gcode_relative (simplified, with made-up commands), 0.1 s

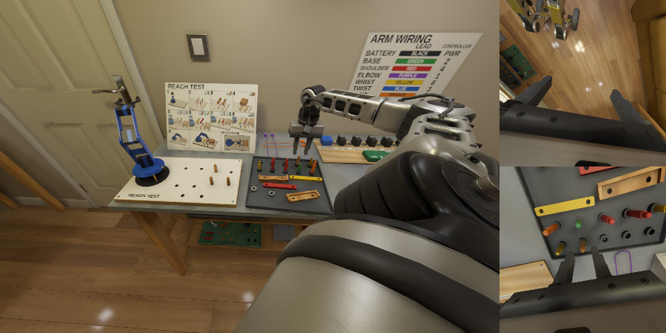R 310 -603 79, 0 0 -100, 78 62 0, 32. L 236 327 343, 0 0 -100, 0 100 0, 110. Base. Head -48 40. Camera 97 -64 454, 51 -57 -64, -75 -67 0

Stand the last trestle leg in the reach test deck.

T1 G91 G1 X-0.8 Y0.6 Z-13.2
